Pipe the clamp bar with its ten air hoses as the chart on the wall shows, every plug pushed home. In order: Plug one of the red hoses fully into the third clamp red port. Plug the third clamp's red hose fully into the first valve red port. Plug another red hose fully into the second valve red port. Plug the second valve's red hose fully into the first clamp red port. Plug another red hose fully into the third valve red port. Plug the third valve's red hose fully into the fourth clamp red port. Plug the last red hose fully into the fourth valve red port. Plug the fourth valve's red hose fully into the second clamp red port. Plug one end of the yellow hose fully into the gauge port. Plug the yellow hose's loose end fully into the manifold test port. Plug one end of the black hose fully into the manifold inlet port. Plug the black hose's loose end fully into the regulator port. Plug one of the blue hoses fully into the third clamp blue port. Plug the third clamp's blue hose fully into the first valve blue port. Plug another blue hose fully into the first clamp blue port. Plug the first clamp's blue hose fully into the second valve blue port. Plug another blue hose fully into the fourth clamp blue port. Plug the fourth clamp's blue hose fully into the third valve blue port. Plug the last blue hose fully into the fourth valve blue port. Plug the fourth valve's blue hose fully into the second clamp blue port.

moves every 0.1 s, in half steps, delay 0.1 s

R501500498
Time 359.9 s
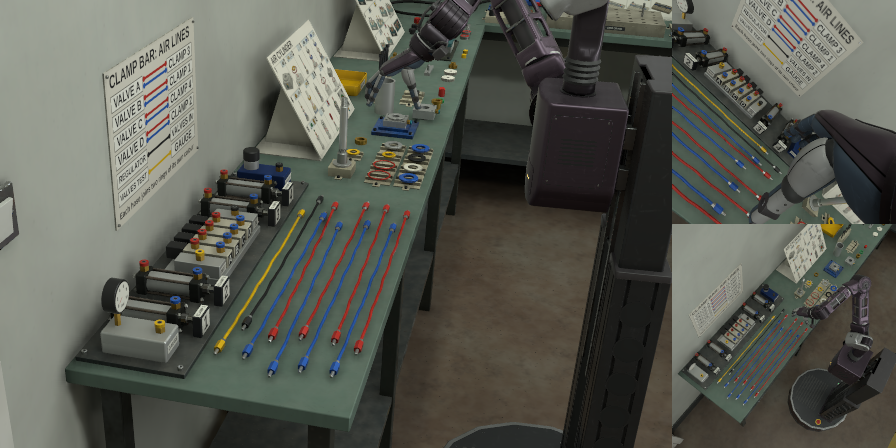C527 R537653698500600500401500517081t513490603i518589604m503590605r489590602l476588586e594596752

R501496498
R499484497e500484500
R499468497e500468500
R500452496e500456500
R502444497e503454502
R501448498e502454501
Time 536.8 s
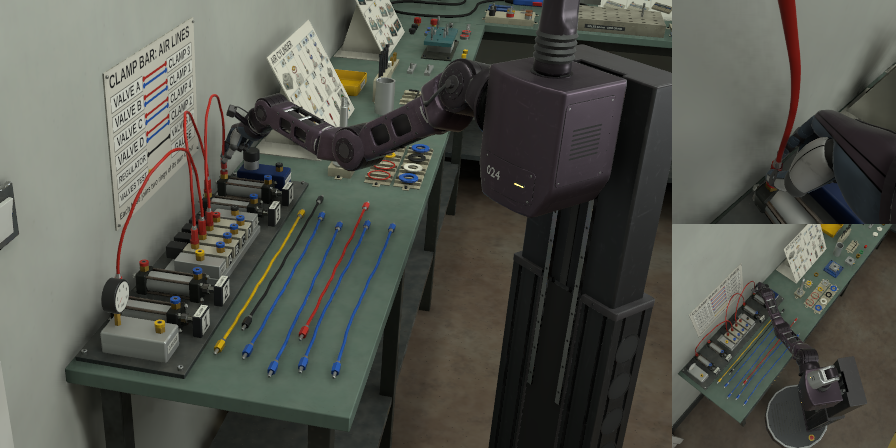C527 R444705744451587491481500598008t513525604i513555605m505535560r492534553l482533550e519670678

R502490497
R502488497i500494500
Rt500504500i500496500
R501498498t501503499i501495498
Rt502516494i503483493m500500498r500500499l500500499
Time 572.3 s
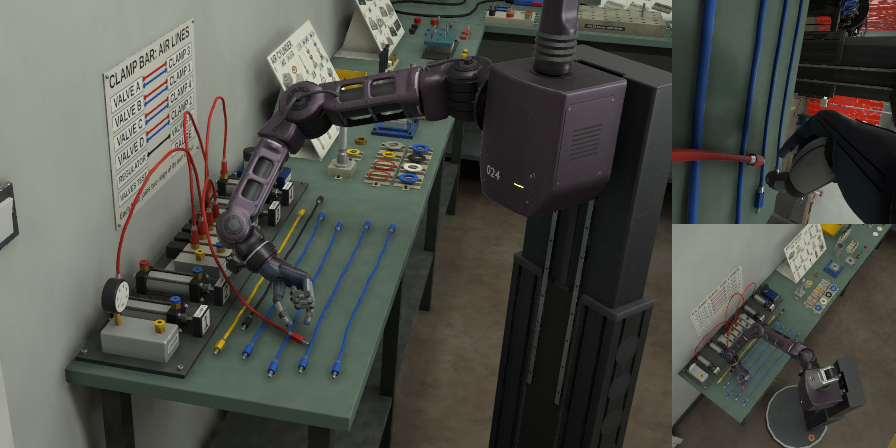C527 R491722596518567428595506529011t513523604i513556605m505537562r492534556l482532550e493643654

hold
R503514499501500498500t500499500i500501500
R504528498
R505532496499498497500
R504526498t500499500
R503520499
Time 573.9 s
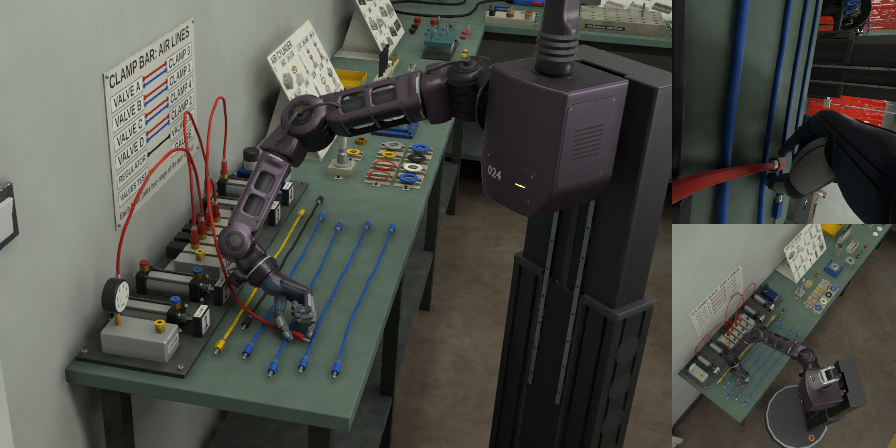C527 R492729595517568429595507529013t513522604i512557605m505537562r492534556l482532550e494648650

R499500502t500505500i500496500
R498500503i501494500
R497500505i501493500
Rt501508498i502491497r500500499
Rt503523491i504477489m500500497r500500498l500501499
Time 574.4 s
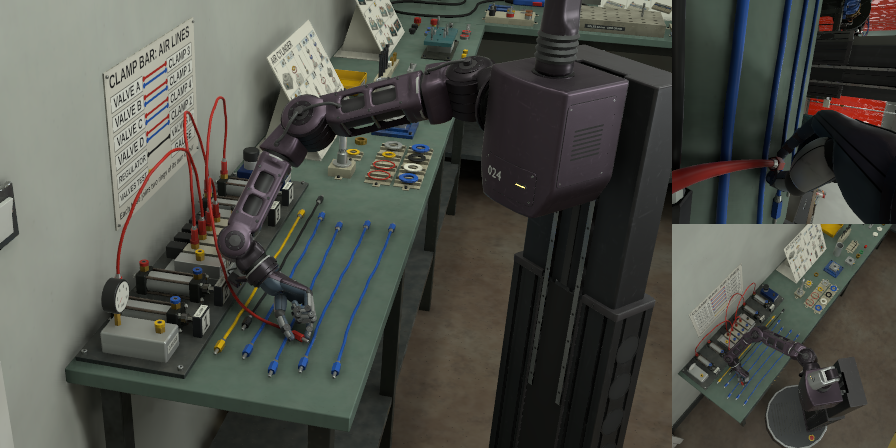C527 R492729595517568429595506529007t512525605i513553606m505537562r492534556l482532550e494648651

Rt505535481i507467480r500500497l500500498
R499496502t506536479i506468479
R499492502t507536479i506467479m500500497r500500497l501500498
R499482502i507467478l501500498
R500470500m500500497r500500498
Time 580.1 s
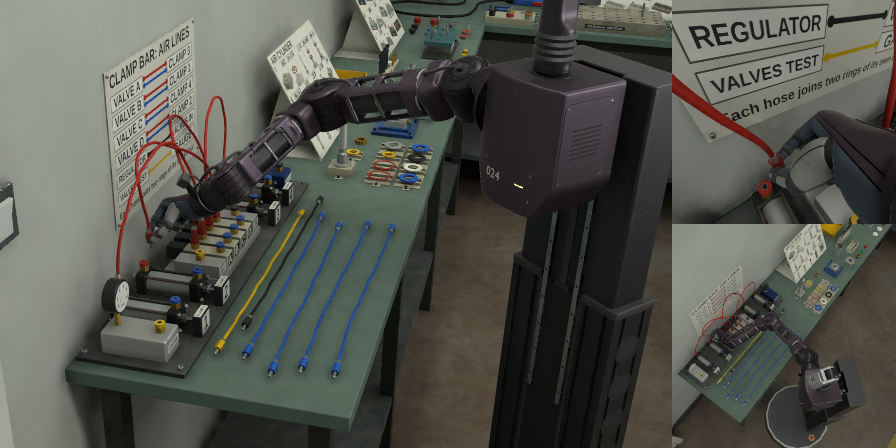C527 R420702637440573466456505589003t512529604i513549605m505538552r492535547l483532545e502647674

hold
hold
hold
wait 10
R498504492491500499500
R495510485479500499500
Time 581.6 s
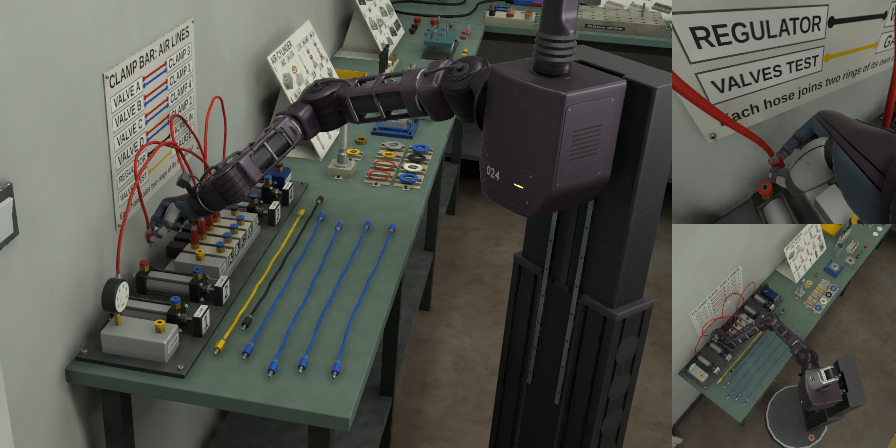C527 R420702637440573466456505589003t513529604i513549605m505538552r492535547l483532545e502647674

R492512482473500498500
R491512483475500499500
R494510487481500500500
R498508492490500501500
R500508496
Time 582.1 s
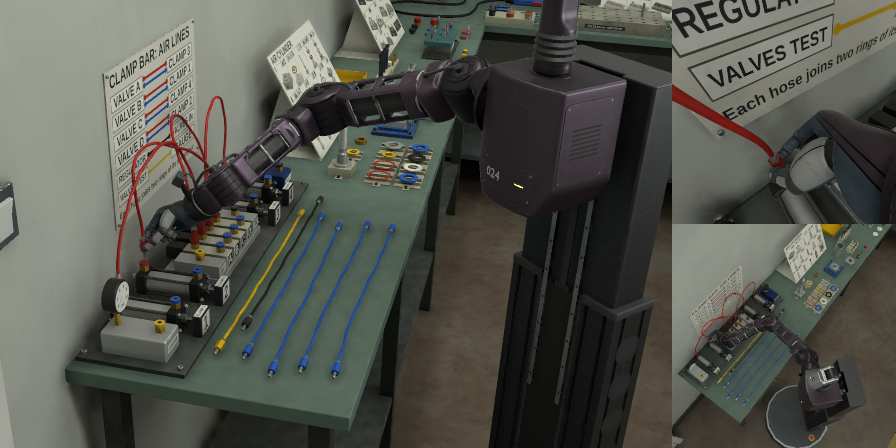C527 R417705632441565453456522587003t513529604i513549605m505538552r492535547l483532545e503649673

R501508498
R503510499
R503510499
hold
hold
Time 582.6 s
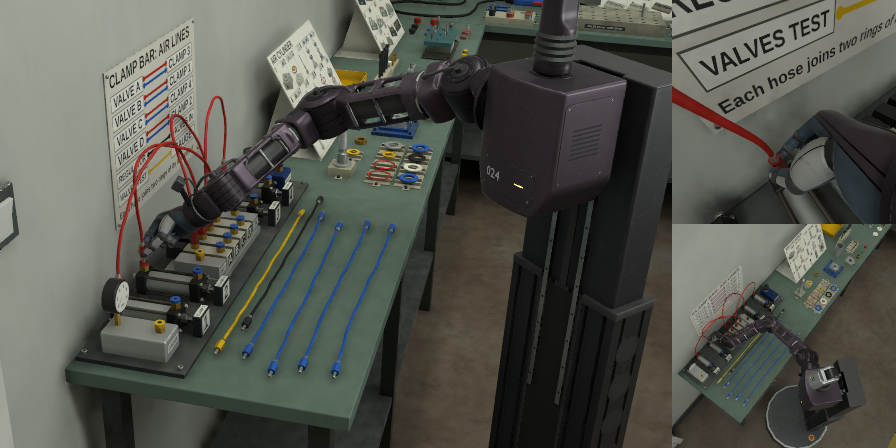C527 R417708632440565453456523587003t513529604i513549605m505538552r492535547l483532545e502650672

hold
hold
hold
R501506498
R501512498
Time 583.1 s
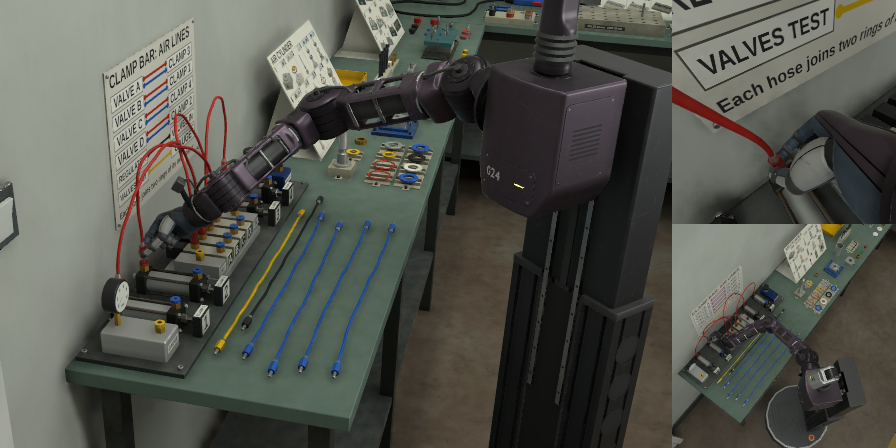C527 R417708632440565453456523587003t513529604i514549605m505538552r492535547l483532545e502650672

hold
R502508497
hold
R502506497
R502506497
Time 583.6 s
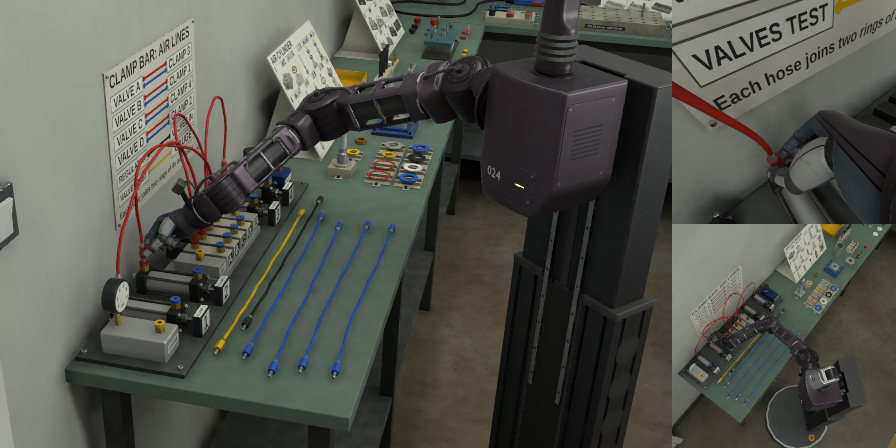C527 R417709632440565453456523587003t515528604i514549605m505538552r492535547l483532545e503651671

hold
R502508497497498501500
R502512497
R502512497
R503510495
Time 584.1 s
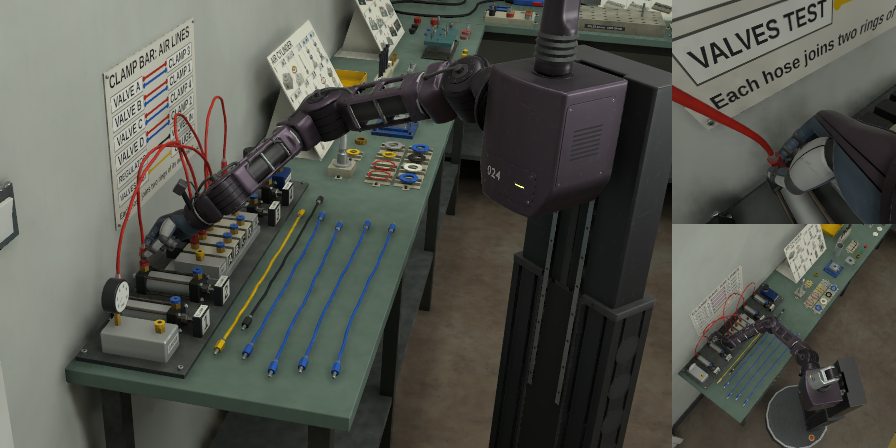C527 R417709633440564451455524586003t515528604i514549605m505538552r492535547l483532545e503651672

hold
hold
hold
hold
R500504496t500508497i501492497
R500502496t499500500i500499500
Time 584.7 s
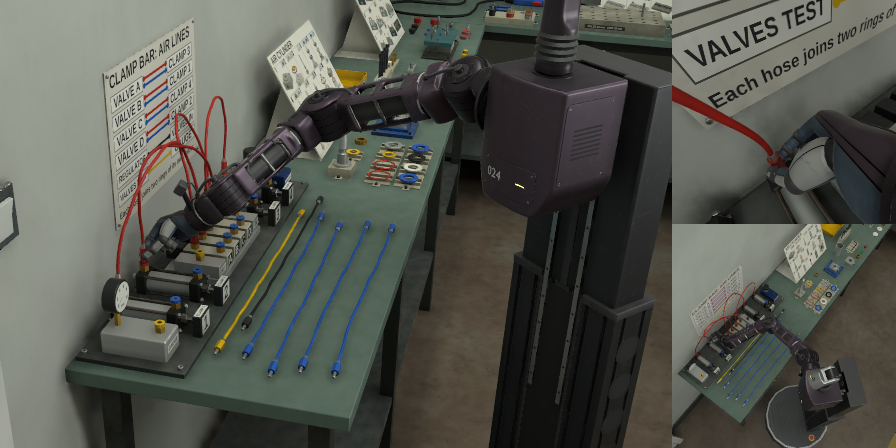C527 R418710633440563451455523586003t515528604i514549605m505538552r492535547l483532545e503651672

Rt500498500i500502500
R502500497503500499500
R502496497509498496500i500502500
R500488496518496492500
R499484497522494490500
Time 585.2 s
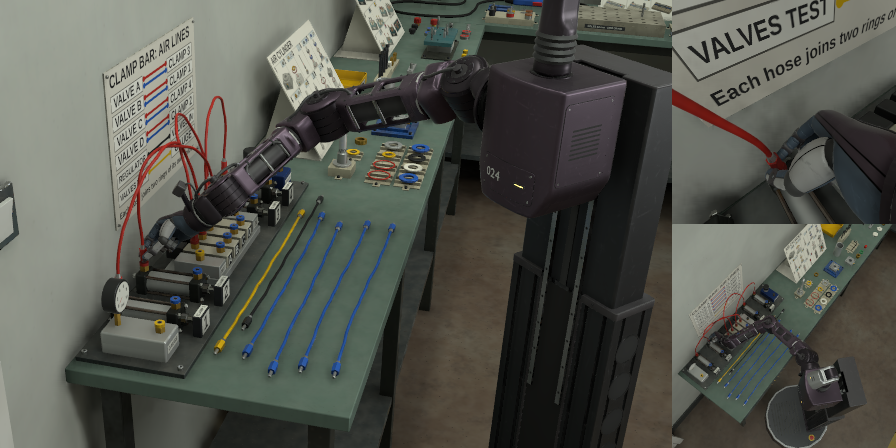C527 R417710632442567454455521587007t515525604i514551605m505538552r492535547l483532545e502651671

R499482497523492488500
R499482497526492488500
R499482497529492487500
R499482497529492487500
R499482497526492488500
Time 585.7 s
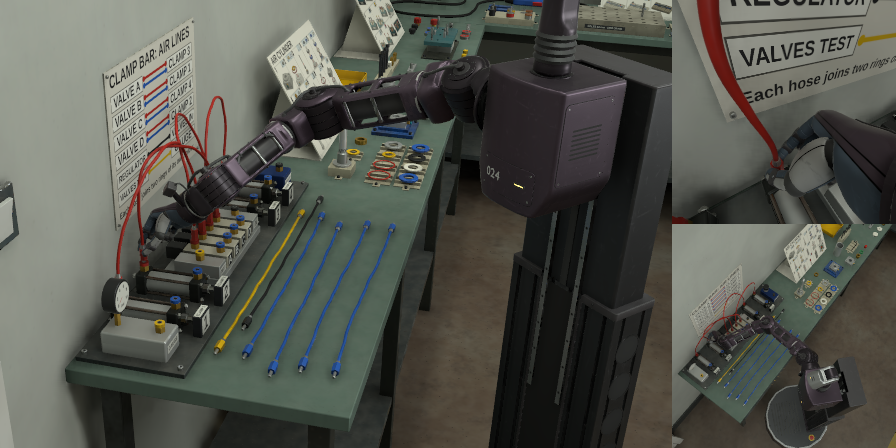C527 R417706632452581467450506587007t515525604i514552605m505538552r492535547l483532545e499648667

R501488498517494491500
Rm500500501r500500501l500500501
R503498499502500501500t499499500i499501500m500500502
Ri499502500m500499505r500499505l500501503
Rt498499500m500499507r500499504
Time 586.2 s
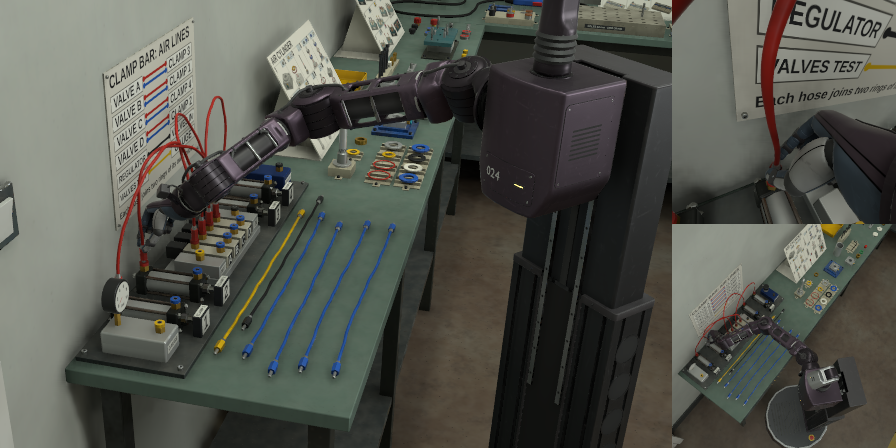C527 R417704632457587474448500585008t514525604i513552605m505538554r492535548l482532546e498647665

Rm500500504
R501496498t499503501i500497501m500500505r499500504l500500502
R501490498l500500502
R501488498t500504500i500495500
Ri500497499r500500501
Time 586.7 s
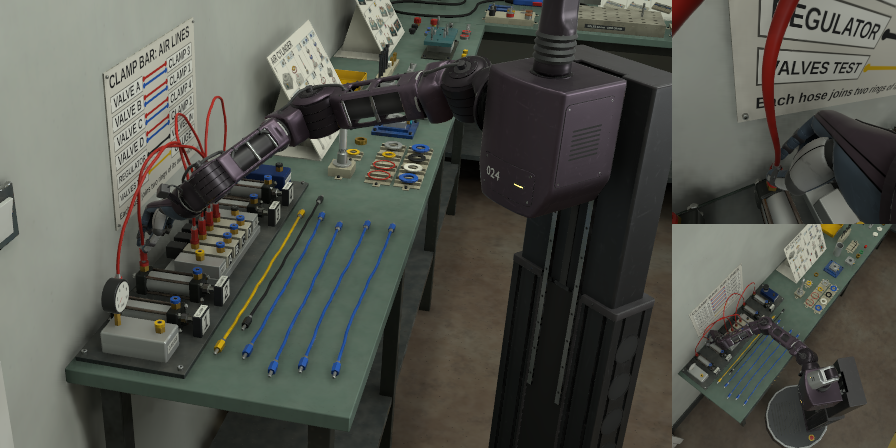C527 R417704632457587474448500585005t513527605i513551606m506537562r491534555l482533550e498647665

Rt501512496i502488496r500500499l500500499
R502500501t502523491i504478490m500500497r500500498l500500498
R502502501t505533482i507470481l501500498
R503506499t506536478i508467477r500500498l501501498
R504510500t505535479i507468478m500500497r500500498l501501498
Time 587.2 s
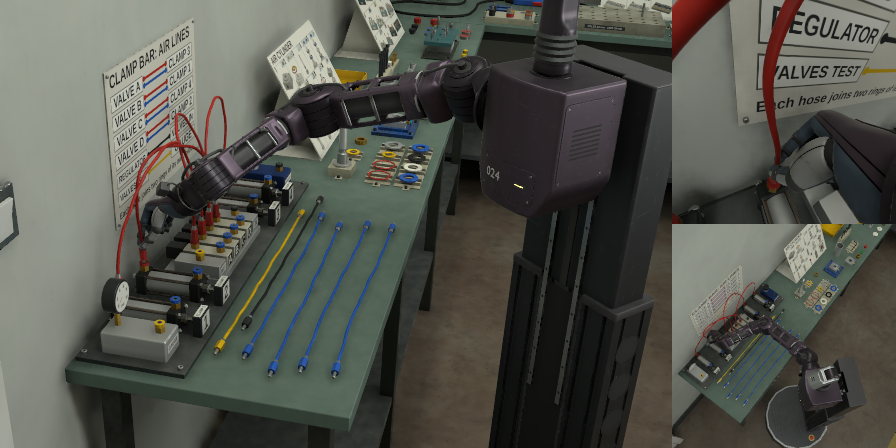C527 R417703632457586474448500585000t513531604i514546604m506537559r491534553l482533548e498647665

R504514500t505533481i507469480r500500498
R502520501t504531483i506471482m500500497r500500498l500500498
R500524500t503528486i505473485m500500497r500500498l500500498
R500528500t503525488i505475487r500500498
R501532498t502523490i504478489m500500498r500501498l500500498
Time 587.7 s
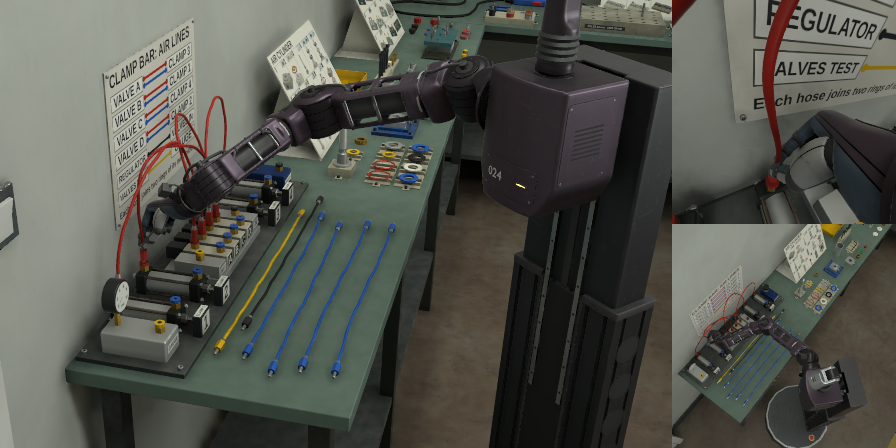C527 R417704633456586474448500585000t514531604i514546605m506537555r492534550l482534545e498648665

R501534498t501521491i503479490m500500498r500501498
R501532498t501519492i503481491m500501498l500501498
R500536500t501518493i503482492r500501499
Rt501519493r500501499
Rt501522491i503479490
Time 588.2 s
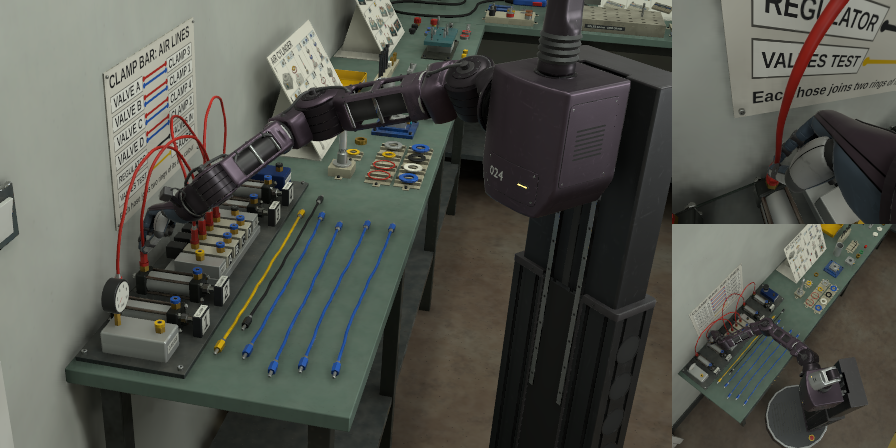C527 R417706632455585473448499585000t514530604i515546605m506538553r492535548l482534543e499649665

Rt502525489i504477488r500501499l500501500
R501526498t502526488i504476487
R501512498
R498502499i504476487
R499494497
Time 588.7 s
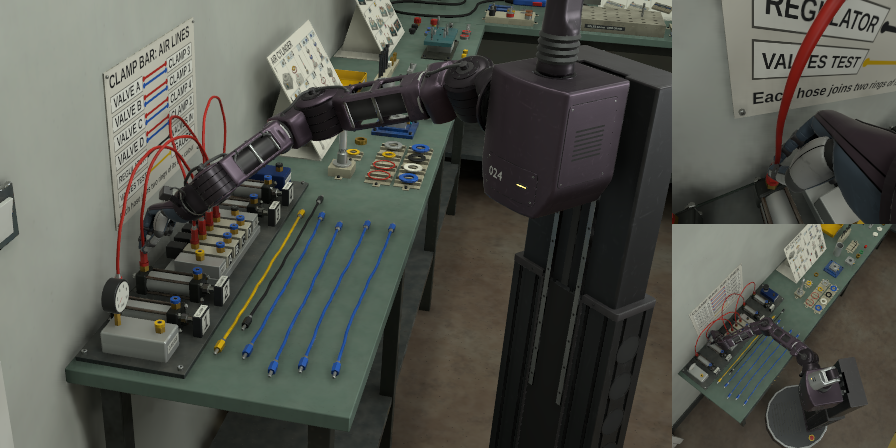C527 R417705632457586473448500585000t514530604i515546605m506538553r492536547l481535543e499648665

R501492498
R501492498t502525489i504478488
Rt502523490i504479490
Rt502521491i504481491
Rt502519492i503483492
Rt502517494i503485494
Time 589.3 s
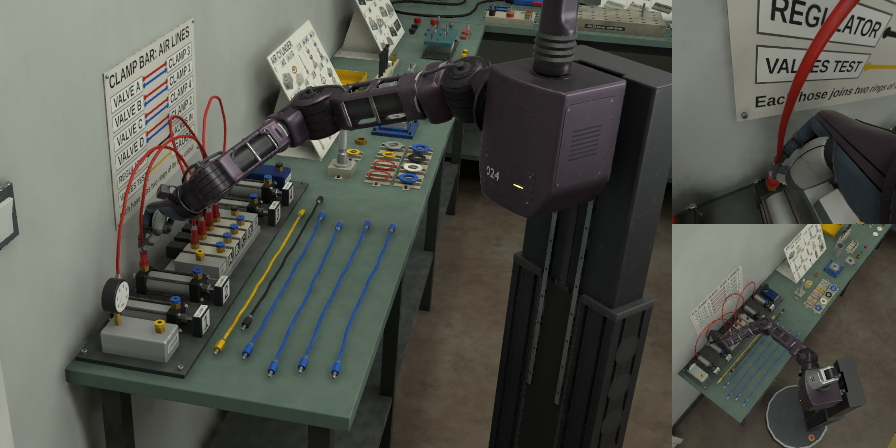C527 R417705632457587474448500585000t513530604i514546605m506538553r492536547l481535543e498648665

Rt501515495i502487495
Rt501513496i501489496m500500501r500500501
R504496500t500505498i500497498m500499504r500498502l501499503
R510492503t500497500i499506500m500499505r500499504l501498505
R518486509t500493500i499509500m500499505r500499505l501498506
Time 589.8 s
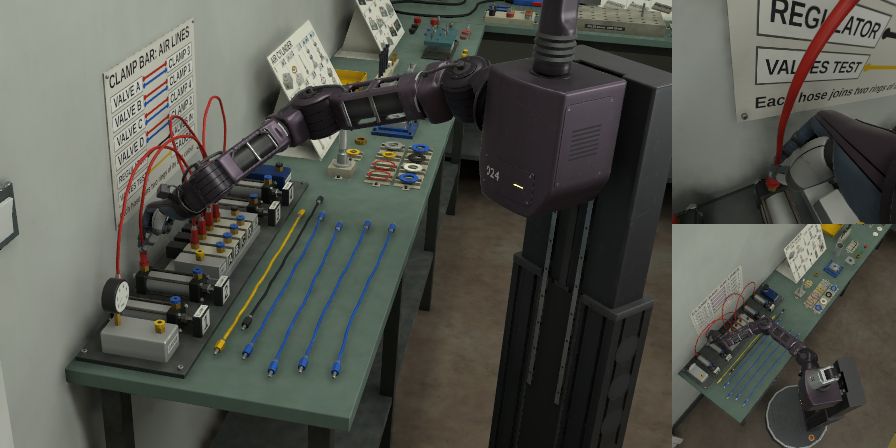C527 R417704632457587474448500585000t513529604i514547605m506537556r492535549l482534545e499648666

R525484508t500493500i498510500r500499504l500499502
R534490502t500495500i499506500r500500502l500500501
R550490495i500502500m500500502r500500502l500500502
R574490488l500500501
R585488486r500500502l500500501
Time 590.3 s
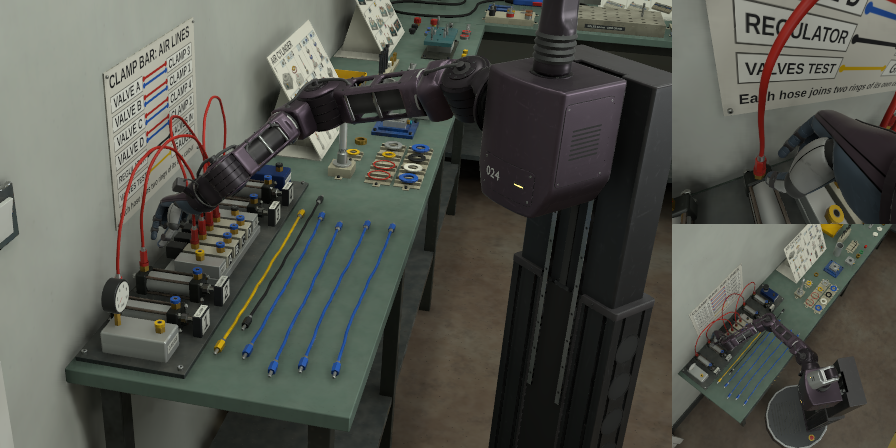C527 R428701633457586474448500585011t513523604i513556605m506537560r492534554l482533549e502645673

R577490488m499500502l500500501
R567496477497490501500
R570504456493476500500e513490524
R578512435489464498500m500500501r500499501e512494519
R583518424488458493500t500501500e508500510
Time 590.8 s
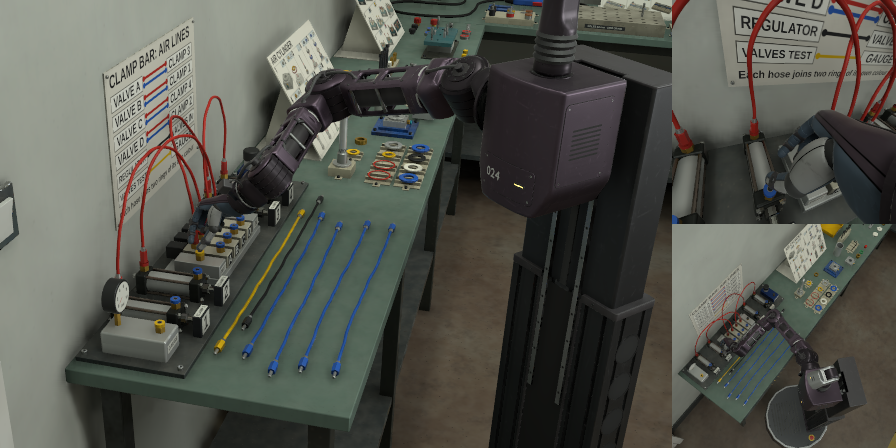C527 R447701624461585465436503577011t513523604i513556605m505537562r492534555l482533550e505644680

R585522416489456491500e505508503
R585522411487454490500e502512497
R587522412487454490500e500514493
R589520413490454489500
R590516416490454489500
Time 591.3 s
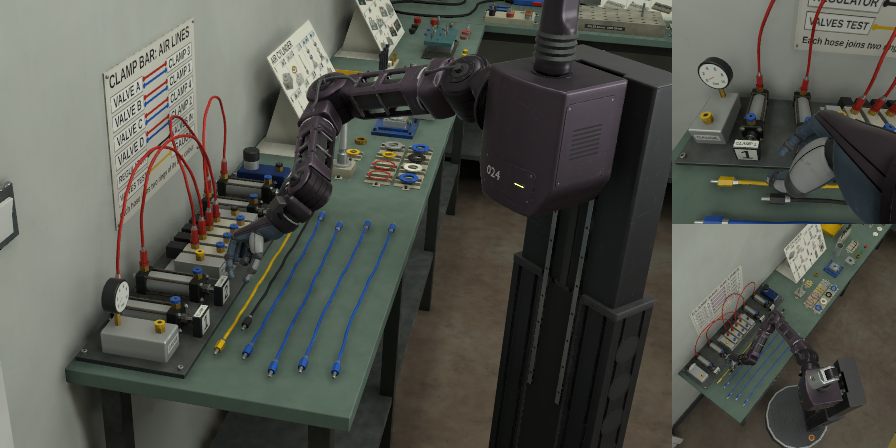C527 R469706602485583446413515546010t513524604i513556605m505536562r492533556l482533550e506647678

R591512417489452491500
R591508421488452493500
R594506423488452493500
R594502428487452495500e494518478
R593498430487448499500e492514474
